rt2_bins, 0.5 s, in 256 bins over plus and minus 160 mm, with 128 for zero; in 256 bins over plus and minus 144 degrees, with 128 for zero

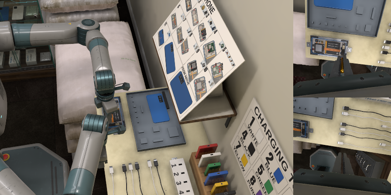R 472 -286 112, 0 0 -100, 0 -100 0, 8. L 529 -60 63, 0 0 -100, 26 -97 0, 10. Base. Camera 474 -846 1219, 17 59 -79, 98 -21 5

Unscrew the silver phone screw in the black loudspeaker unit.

0 128 128 128 128 128 128 238 128 127 128 128 128 75 255 128 128 128
